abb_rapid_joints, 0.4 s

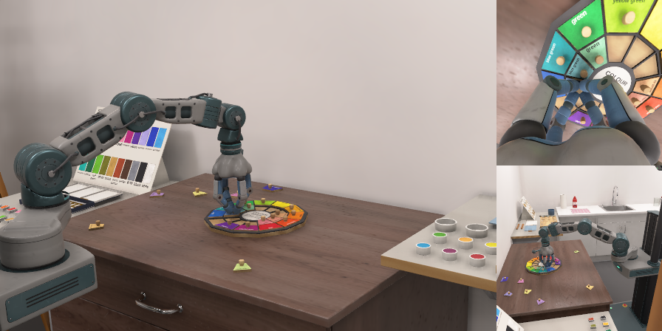R joints -39 59 59 49 0 73 91, 684 -76 889, 0 0 -100, -35 -94 0, 7, tips 0 -12 157, 13 0 157, 0 14 157, -13 0 156. Torso joints 586. Base. Camera -853 -1314 1508, 77 59 -25, 60 -80 -5
MoveAbsJ [-39.0,59.1,58.8,48.6,-0.3,72.6,90.8], vmax, fine, tool0;
g_MoveTo 7.0;
Set_thumb [0.0,-12.5,157.1];
Set_index [13.0,0.0,157.0];
Set_middle [0.0,13.6,157.4];
Set_ring [-13.2,0.0,156.4];
Set_torso [585.5];
Set_base [0.0,0.0,0.0];

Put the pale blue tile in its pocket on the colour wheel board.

MoveAbsJ [-39.1,59.1,59.1,48.8,-0.3,72.1,90.7], vmax, fine, tool0;
g_MoveTo 11.9;
Set_thumb [0.0,-15.9,157.4];
Set_index [16.3,0.0,157.1];
Set_middle [0.0,16.7,157.5];
Set_ring [-16.6,0.0,156.6];
